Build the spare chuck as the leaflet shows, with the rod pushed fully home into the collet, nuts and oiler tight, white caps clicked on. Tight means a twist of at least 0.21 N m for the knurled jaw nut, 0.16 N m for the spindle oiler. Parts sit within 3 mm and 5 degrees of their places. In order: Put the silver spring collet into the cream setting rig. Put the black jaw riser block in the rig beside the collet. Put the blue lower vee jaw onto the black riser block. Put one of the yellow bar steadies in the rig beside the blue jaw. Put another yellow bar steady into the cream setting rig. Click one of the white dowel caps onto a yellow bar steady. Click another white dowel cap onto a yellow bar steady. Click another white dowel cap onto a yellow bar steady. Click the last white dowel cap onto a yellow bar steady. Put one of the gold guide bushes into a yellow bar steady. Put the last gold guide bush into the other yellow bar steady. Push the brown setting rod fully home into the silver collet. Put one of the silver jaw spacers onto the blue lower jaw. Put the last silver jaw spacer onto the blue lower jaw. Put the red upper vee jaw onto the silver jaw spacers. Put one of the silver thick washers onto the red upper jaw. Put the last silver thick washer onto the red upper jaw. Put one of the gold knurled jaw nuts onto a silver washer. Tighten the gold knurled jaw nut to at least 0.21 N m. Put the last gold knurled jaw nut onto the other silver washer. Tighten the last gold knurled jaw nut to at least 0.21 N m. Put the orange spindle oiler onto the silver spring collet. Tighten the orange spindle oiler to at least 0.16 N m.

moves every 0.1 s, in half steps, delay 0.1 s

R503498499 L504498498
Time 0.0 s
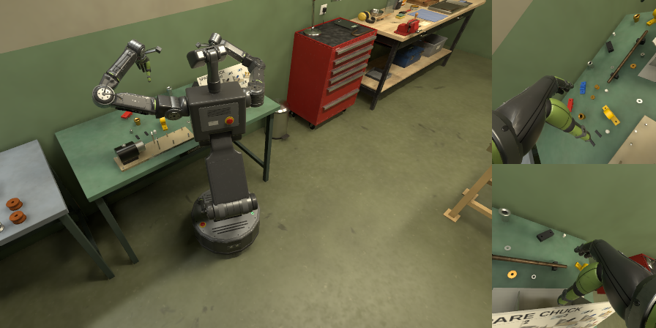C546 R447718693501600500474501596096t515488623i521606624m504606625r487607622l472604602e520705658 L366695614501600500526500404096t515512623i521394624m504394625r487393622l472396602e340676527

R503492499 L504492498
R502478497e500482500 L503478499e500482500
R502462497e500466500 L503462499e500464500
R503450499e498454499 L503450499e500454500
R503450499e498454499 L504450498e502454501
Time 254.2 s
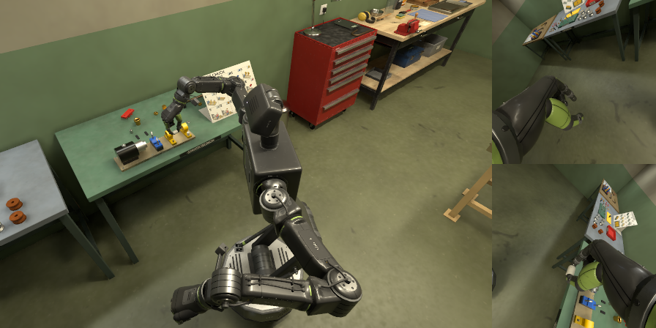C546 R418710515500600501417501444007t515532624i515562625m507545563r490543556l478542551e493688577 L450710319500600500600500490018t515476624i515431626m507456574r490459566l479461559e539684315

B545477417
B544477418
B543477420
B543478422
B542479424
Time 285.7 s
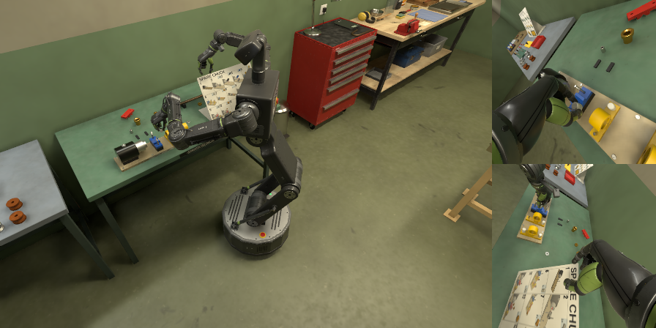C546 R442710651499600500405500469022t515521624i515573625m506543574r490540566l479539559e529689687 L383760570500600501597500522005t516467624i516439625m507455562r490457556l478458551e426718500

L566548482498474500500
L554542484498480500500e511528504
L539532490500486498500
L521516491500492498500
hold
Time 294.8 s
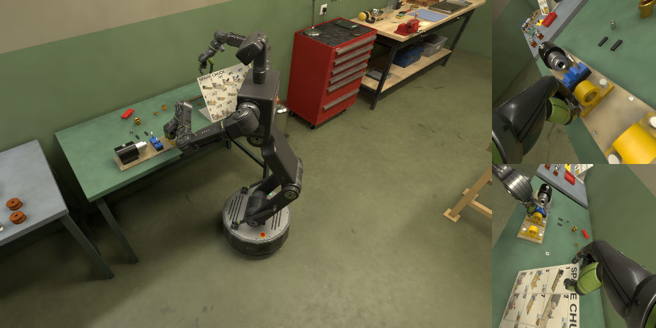C546 R442710651499600500405500469022t515521624i515573625m506543574r490540566l479539559e528689687 L394773571500600500592500538007t516468624i515436625m506456574r490460566l479461559e430727504

L499454496t500506500i499489500e488474501
L503452497i500504499
L505472497i500508500
Lt499499501
Li500504500
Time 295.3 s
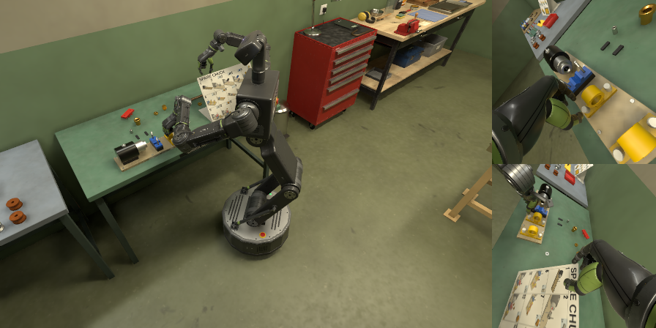C546 R442710651499600500405499469022t515521624i515573625m506543574r490540566l479539559e529689687 L394765571501600500592499538015t515474624i515431626m506456574r490460566l479461559e428723504

hold
hold
hold
Lt500503500i500496500m500500502
Lt500513502i500484502m499499516
Lt500527501i502474501m498481539
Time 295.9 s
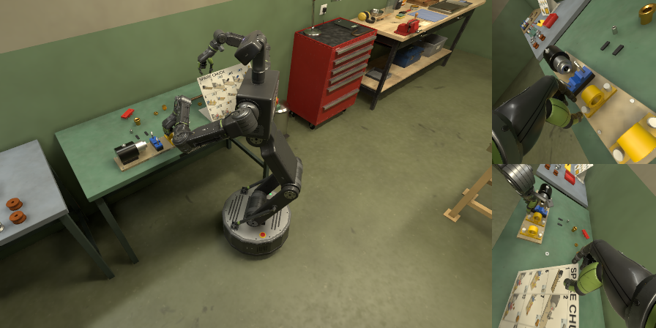C546 R442710651499600500405500469022t515521624i515573625m506543574r490540566l479539559e529689687 L394765571501600500592499538016t515475625i515431626m506457576r490460566l479461559e428723504

Lt500531498i506470498m497450545
Lt500526496i508478497m499446531
Lm502459510
Lm503480501
Li501499500
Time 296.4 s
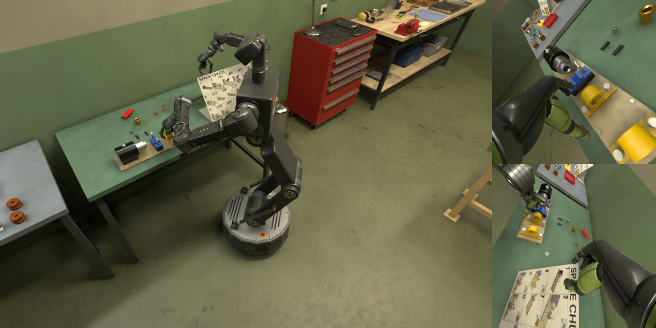C546 R442710651499600500405500469022t515521624i515573625m506543574r490540566l479539559e529689687 L393765571501600500592499538096t515511623i523395624m505399626r490460566l479461559e428723504

hold
hold
hold
B502501497
B510506485
B521512468
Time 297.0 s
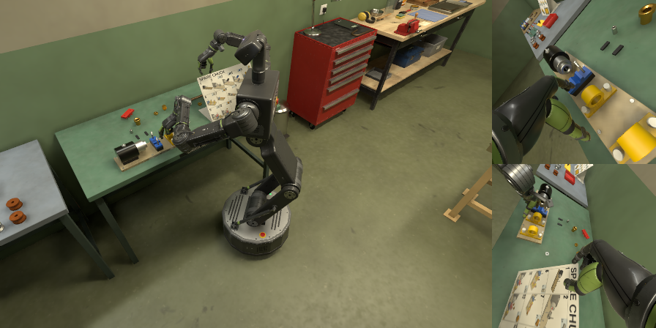C546 R442710651499600500405499470022t515521624i515573625m506543574r490540566l479539559e529689686 L393765572501600499593499538096t515512623i523395625m506394626r490460566l479461559e426723505

B532518452
L491504496 B540522442
B544524436
B545524435
B541522440
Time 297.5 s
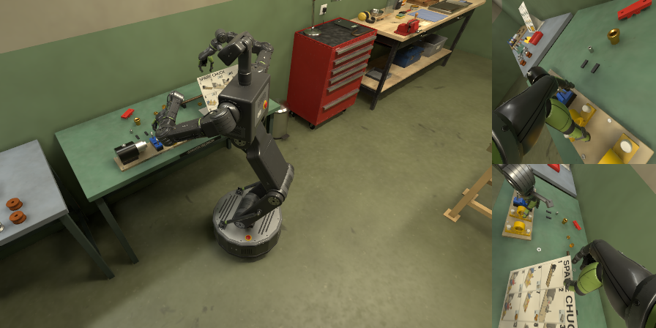C546 R441710660500600501401500490022t515521624i515573625m506543574r490540566l479539559e534689676 L377766592501600500598499518096t515512623i523395625m506394626r490460566l479461559e394723522

B534518450
B524513464
B512507481
hold
hold
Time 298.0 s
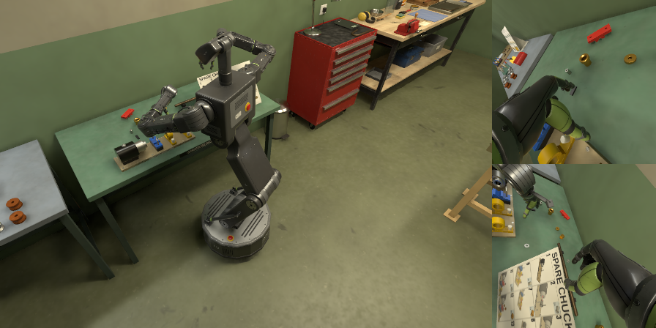C546 R442710667500600500400500504022t515521624i515573625m506543574r490540566l479539559e538689670 L369766608501600499600499504096t515512623i523395625m506394626r490460566l479461559e380723533

hold
hold
hold
hold
hold
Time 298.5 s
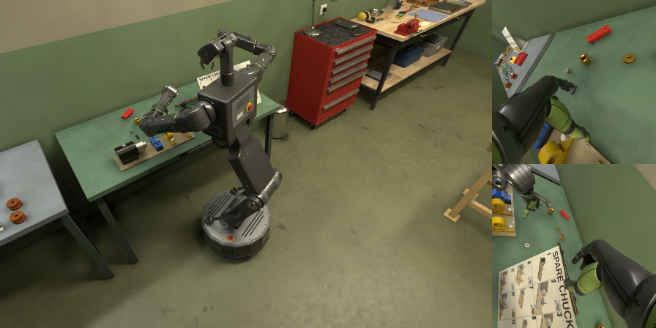C546 R442710667500600500400500504022t515521624i515573625m506543574r490540566l479539559e536689671 L370766608501600499600499504096t515512623i523395625m506394626r490460566l479461559e380723533

hold
hold
hold
L480494498510504501500t500493502i500504501m500504500
L461490501521510499500t500482502i500512501m500512500
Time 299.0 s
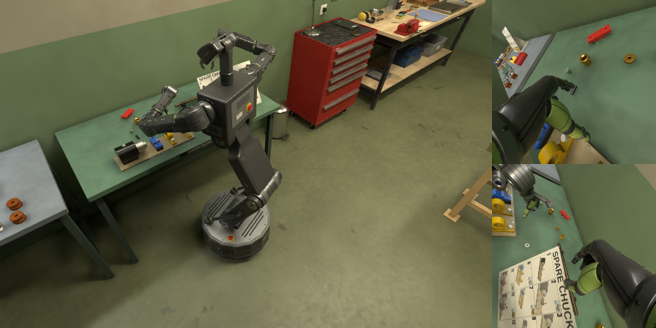C546 R443710666500600500400499504022t515521624i515573625m506543574r490540566l479539559e537689670 L370765608501600500600499504096t515512623i523396625m506394626r490460566l479461559e379723532

L448486500528512499500
L441484500531514500500t500489500i500507499m500510500
L439484501532516499500t500497499i500507499m500511499
L440488502532516499500t500496500i500503500m500510500
L438494503532514499500t500494500m500501500r500500499e493502448
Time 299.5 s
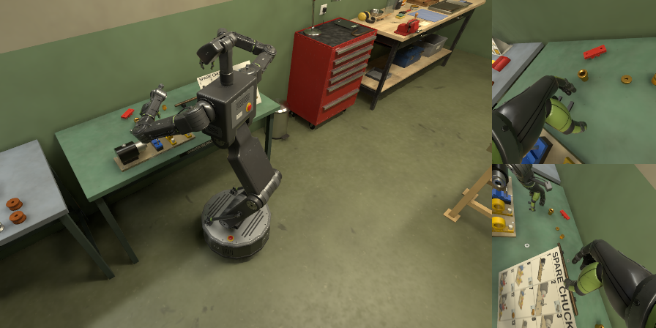C546 R442710666500600501400500504022t515521624i515573625m506543574r490540566l479539559e537689670 L354762610504597526600498491067t515494624i523412626m506412625r490460566l479461559e375724516

L438498503534514498500t500497500i500504500m500502500r500499500
L438502503533516496500t500497500i500502500m500502500
L438508503532516494500t500501500i500502500r500500501
L439512505533516493500t500497500r500501500
L441518504532516491500t500501500i500502500
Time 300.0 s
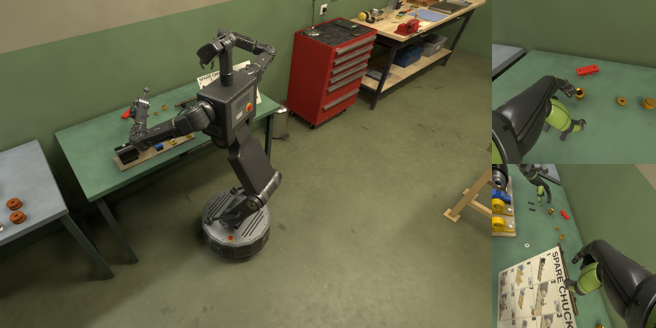C546 R442710666500600500400500504022t515521624i515573625m506543574r490540566l479539559e537689670 L338763613514585551597499476060t515490625i523414626m506416626r490460566l479461559e375726507

L442520506531516492500
L444520505531514492500
L451516505526512493500e509512532
L460512504522510493500
L479508501
